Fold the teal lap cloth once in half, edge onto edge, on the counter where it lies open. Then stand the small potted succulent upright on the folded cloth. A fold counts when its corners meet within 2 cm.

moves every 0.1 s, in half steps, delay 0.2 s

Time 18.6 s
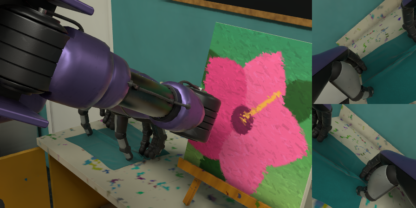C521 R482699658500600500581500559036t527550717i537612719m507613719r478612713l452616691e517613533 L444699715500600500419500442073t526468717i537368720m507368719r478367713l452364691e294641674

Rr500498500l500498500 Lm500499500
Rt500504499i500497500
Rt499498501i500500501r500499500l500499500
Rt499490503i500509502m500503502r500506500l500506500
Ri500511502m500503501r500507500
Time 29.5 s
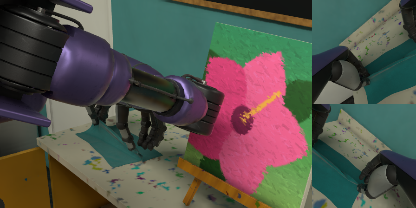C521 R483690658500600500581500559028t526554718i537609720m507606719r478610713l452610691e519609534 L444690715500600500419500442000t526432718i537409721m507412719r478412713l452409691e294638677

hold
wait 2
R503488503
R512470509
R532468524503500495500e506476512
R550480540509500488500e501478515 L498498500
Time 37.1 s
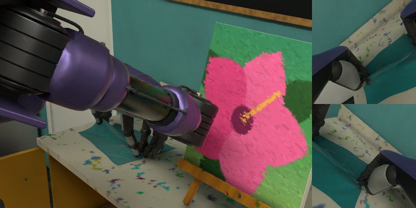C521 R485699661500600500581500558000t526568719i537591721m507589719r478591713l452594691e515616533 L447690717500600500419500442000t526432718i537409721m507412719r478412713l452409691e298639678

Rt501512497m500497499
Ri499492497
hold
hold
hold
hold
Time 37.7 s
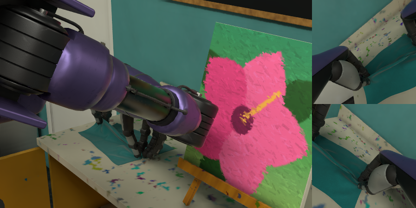C521 R485699661500600500581500558000t526568718i537591721m507589719r478588713l452592691e515616533 L447690717500600500419500442000t526432718i537409721m507412719r478412713l452409691e298639678

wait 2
R498496498
R498486498t501515495i499490496m501497498
R500474498t501516495i499489496
R500468500t501516495i499488496
R502464500m500496498e506480510
R502466502t501516495e506480510
R502478500e500488508
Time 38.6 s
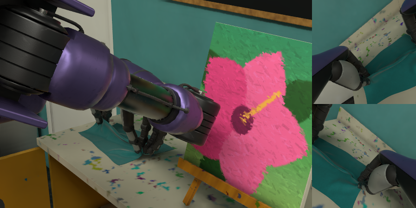C521 R486693661500600500581500558000t526569718i538591721m507589719r478588713l452592691e517613533 L447690717500600500419500442000t526432718i537409721m507412719r478412713l452409691e298639678

R498492498
hold
hold
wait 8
R495480497 L495480497
R493462494 L491462496
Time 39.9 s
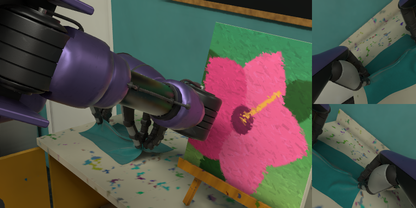C521 R486690661500600500581500558000t526569718i538591721m507589719r478588713l452592691e517612534 L447690717500600500419500442000t526432718i537409721m507412719r478412713l452409691e298639678

R490446492 L487446493
R484440488e508476510 L486444489
R482436488e513460513 L482440488
R479434485e520440519 L476440486
R474436480e516444518 L471440481
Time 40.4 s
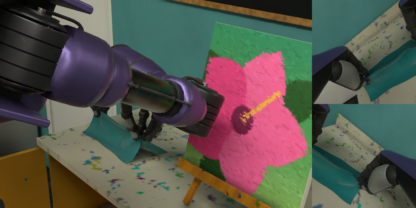C521 R484679660500600501581499558000t526569718i538591721m507589719r478588713l452592691e520607535 L445679715501600501419501441000t526432718i537409721m507412719r478412713l452409691e295635681

R469440475e511460513 L466444476
R465448472e511450517 L461452475
R465456472e511450515 L461462475
R465466474e504468511 L462474477
R466478476 L466484478
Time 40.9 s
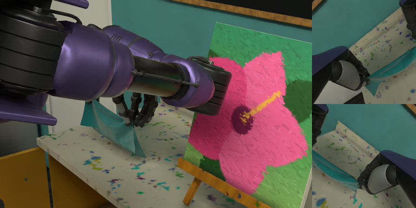C521 R477664654501600502581498558000t526569718i538591721m507589719r478588713l452592691e525593538 L437664710502600501419502442000t526432718i537409721m507412719r478412713l452409691e288629683

R473486482 L473490482
R481492485 L478494487
R487496493
hold
hold
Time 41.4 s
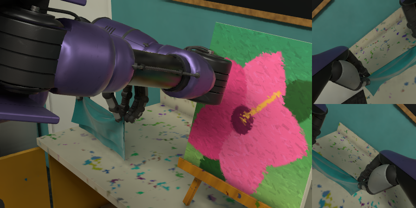C521 R471659649500600501581499558000t526569718i538591721m507589719r478588713l452592691e524592539 L430661705501600501419501442000t526432718i537409721m507413719r478412713l452409691e283627682

R498498498
hold
hold
L495498497
hold
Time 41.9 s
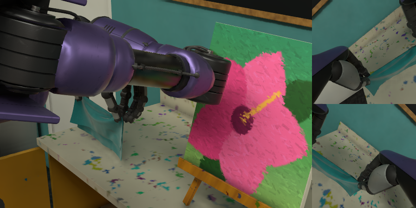C521 R470659648500600500581500558000t526569718i538591721m507589719r478588713l452592691e523592539 L430661705500600500419500442000t526432718i537409721m507412719r478412713l452409691e284627683

hold
L496500499
hold
hold
hold
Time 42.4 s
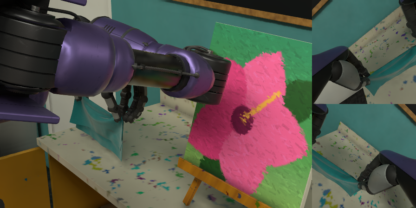C521 R470659648500600500581500558000t526569718i538591721m507589719r478588713l452592691e523592539 L430661705500600500419500442000t526432718i537409721m507412719r478412713l452409691e283626682

hold
hold
hold
hold
hold
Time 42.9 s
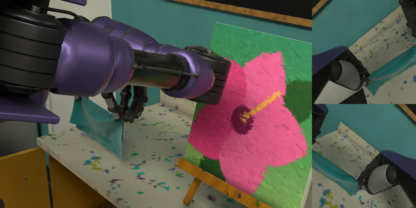C521 R470659648500600500581500558000t526569718i538591721m507589719r478588713l452592691e523592539 L430661705500600500419500442000t526432718i537409721m507412719r478412713l452409691e283626682

hold
hold
hold
hold
hold
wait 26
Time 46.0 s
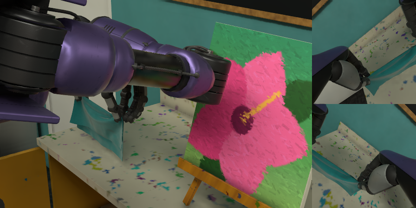C521 R470659648500600500581500558000t526569718i538591721m507589719r478588713l452592691e523592539 L430661705500600500419500442000t526432718i537409721m507413719r478412713l452409691e283626682

R498500500
R502506502 L502508502
R507516506 L507518506
R516524510 L514528511
R523528515 L521530517
R527528518 L524530520
R529528519e506506491 L526528520
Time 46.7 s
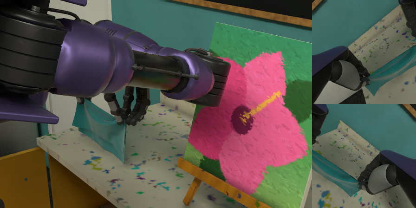C521 R474664651500600499581500558000t526569718i538591721m507589719r478588713l452592691e523594539 L433667708499600500419499442000t526432718i537409721m507413719r478412713l452409691e287629682

R525524518e506504493 L525524518
R521520515 L521518515
R511510507 L511510507
R502502498
hold
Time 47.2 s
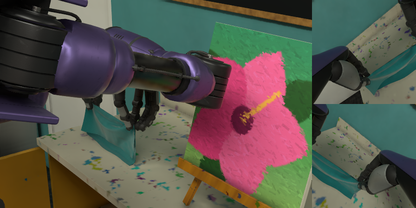C521 R480671656499600499581501558000t526569718i538591721m507589719r478588713l452592691e524595538 L440673712499600499419498442000t526432718i537409721m507413719r478412713l452409691e293633682

hold
hold
hold
hold
L498498500
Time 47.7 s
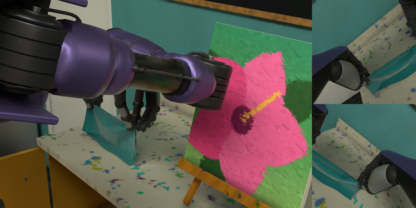C521 R480671656500600500581500558000t526569718i538591721m507589719r478588713l452592691e524595537 L440673712500600500419500442000t526432718i537409721m507413719r478412713l452409691e292633682

hold
hold
R498498500
hold
hold
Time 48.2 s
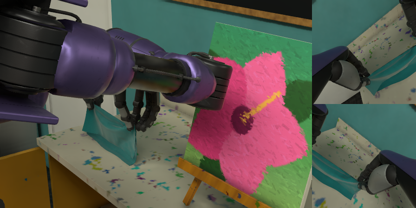C521 R480670656500600500581500558000t526569718i538591721m507589719r478588713l452592691e524595537 L440673712500600500419500442000t526432718i537409721m507413719r478412713l452409691e292633682

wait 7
R492498492 L493498494
R485496484 L490496490
R477496476 L485496484
R471498473 L482498481
R472502477 L483502484
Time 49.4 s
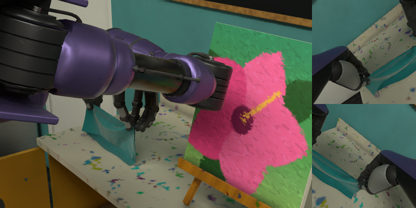C521 R478670654500600500581500558000t526569718i538591721m507589719r478588713l452592691e524596537 L439673711500600500419501442000t526432718i537409721m507413719r478412713l452409691e290632681

R480504487 L488502491
R494506499e500498502 L496506499
R507510506 L505510505
R518516512498500502500 L516516512497500503500
R523522515497500503500 L523520517497500503500
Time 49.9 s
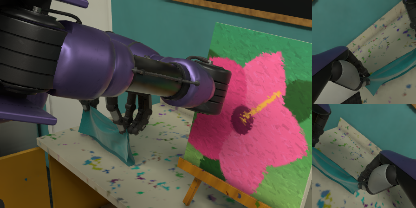C521 R474671651500600501581499558000t526569718i538591721m507589719r478588713l452592691e524597537 L437674709500600500419501442000t526432718i537409721m507413719r478412713l452409691e289633680

R534530522496500507500 L532526524495500505500
R539538527496500509500 L535534526494500507500
R543544528496500509500e499510496 L539538529494500507500
R541546528496500509500e496508499 L539540529497500505500
R539542527498500508500 L537536527497500505500
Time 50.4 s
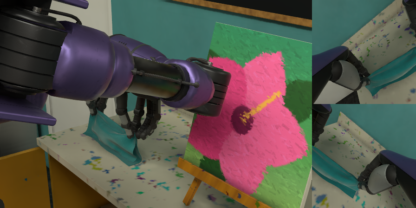C521 R482680656495600495581508558000t526569718i538591721m507589719r478588713l452592691e523599536 L444682715493600495419491442000t526432718i537409721m507413719r478412713l452409691e304636684

R537540525500502508500 L534534522497500505500
R534536520501502506500 L530530521497498503500
R527528516501502504500 L525526518500498502500
R512514509 L512512509
hold
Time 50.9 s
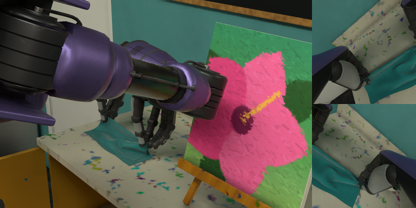C521 R492692663485598488580519557000t526569718i538591721m507589719r478588713l452592691e520601538 L453692721484598488420480443000t526432718i537409721m507413719r478412713l452409691e320638686

R497496497505500497500 L494496499503500495500
hold
hold
hold
hold
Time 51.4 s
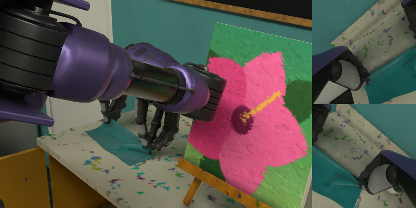C521 R493693664485598489580518557000t526569718i538591721m507589719r478588713l452592691e521602537 L455693722485598489420482443000t526432718i537409721m507413719r478412713l452409691e319639686

R495496495
L498496498
hold
hold
hold
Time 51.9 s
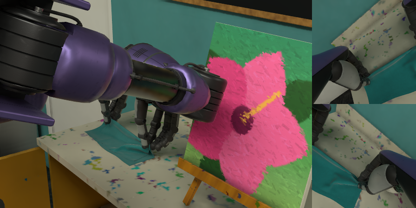C521 R493693664485598490580518557000t526569718i538591721m507589719r478588713l452592691e521602537 L455693722485598489420482443000t526432718i537409721m507413719r478412713l452409691e319639686

hold
hold
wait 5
R488484489503500497500 L486484491503500497500
R476468480504500493500 L473470482506500493500
R461452473506500491500e508486500 L463458473506498491500
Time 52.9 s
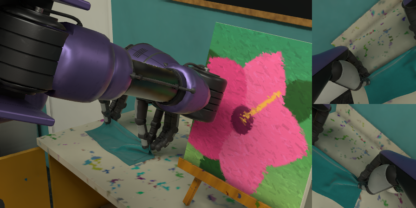C521 R492692664486598490580517557000t526569718i538591721m507589719r478588713l452592691e521602536 L454692722486598490420483443000t526432718i537409721m507413719r478412713l452409691e317638685

R454446469506500491500 L460456468506500491500
R456446469505498489500 L457456472506500491500
R456446468502498490500 L456456469504500493500
R456446468500500492500 L458456470503500495500
R460448468499500494500e499480512 L460458470503500497500
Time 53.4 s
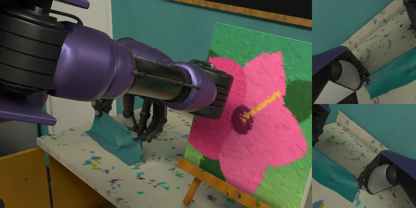C521 R483678656496600499581504558000t526569718i538591721m507589719r478588713l452592691e525599535 L445680715497600498419496442000t526432718i537409721m507413719r478412713l452409691e299635682

R467460472499498496500 L467468472500502500500
R475470476497498497500 L475478476500502502500
R480482479 L482490481
R485492484496500501500 L487494487
R490498492 L492500492
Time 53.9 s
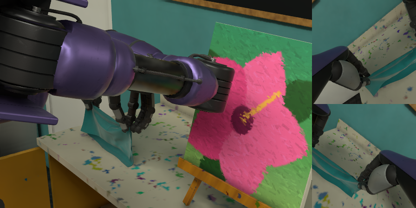C521 R475669649501600502581499558000t526569718i538591721m507589719r478588713l452592691e525596536 L438672708501600501419502442000t526432718i537409721m507413719r478412713l452409691e289632681

L495500497498500502500
hold
R498496498
R497496497
hold
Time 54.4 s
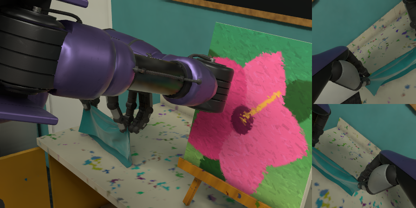C521 R474669648500600500581500558000t526569718i538591721m507589719r478588713l452592691e525596536 L437672707500600500418500442000t526432718i537409721m507413719r478412713l452409691e289632681

hold
L496500499
hold
hold
hold
hold
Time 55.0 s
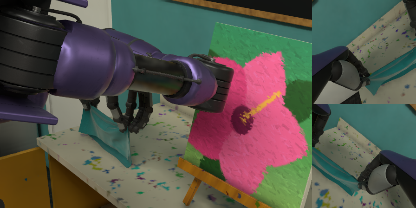C521 R474668648500600500581500558000t526569718i538591721m507589719r478588713l452592691e525596536 L437672707500600500418500442000t526432718i537409721m507413719r478412713l452409691e289632681

hold
hold
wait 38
L498500498
R498506498 L498504498
R497512497 L497508497
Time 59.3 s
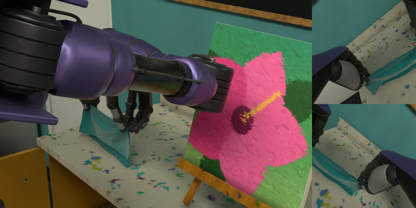C521 R474668648500600500581500558000t526569718i538591721m507589719r478588713l452592691e525596536 L437672707500600500418500442000t526432718i537409721m507413719r478412713l452409691e289632681

R495514493 L497508497
R494510490 L497506493
R493506486 L498504489
R493504484 L498502489
R492502488e505498495 L497500493
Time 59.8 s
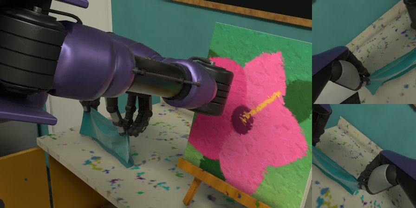C521 R474672647500600500581500558000t526569718i538591721m507589719r478588713l452592691e525598535 L437674706500600500418500442000t526432718i537409721m507413719r478412713l452409691e289633680

R495502493 L497500495
R497500497
hold
hold
hold
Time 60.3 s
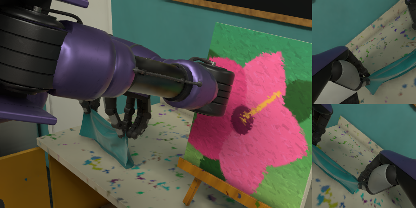C521 R473672645500600500581500558000t526569718i538591721m507589719r478588713l452592691e525598535 L437675705500600500418500442000t526432718i537409721m507413719r478412713l452409691e289633679

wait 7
R498502498 L498502500
R500508500 L502506500
R503512503 L505510503
R507512504 L509512506
R514514509500500502500 L514516511500500502500
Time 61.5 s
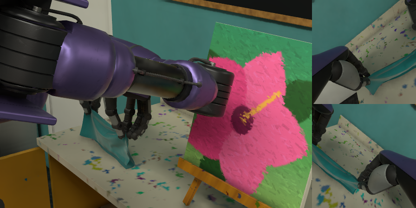C521 R474674646500600500581500558000t526569718i538591721m507589719r478588713l452592691e525599534 L439676706500600500418500442000t526432718i537409721m507413719r478412713l452409691e290634679

R520520513497500505500 L523520515497500503500
R529530519496500507500 L532526522495498505500
R534538522496500509500 L537534525494500507500
R536542522496500509500e502510492 L539534527494500507500
R536538522496500507500e501506496 L541532528494500507500
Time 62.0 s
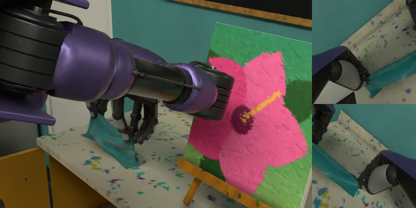C521 R480681650495600495581507558000t526569718i538591721m507589719r478588713l452592691e525601533 L445683710494600496419492442000t526432718i537409721m507413719r478412713l452409691e302637682

R532534520498502508500e499510496 L538530523497500505500
R529532519498502508500 L534528520497498503500
R525528516498500508500 L527524516497498503500
R518522510501500506500 L518518512500500502500
R507512504 L509510506502500500500
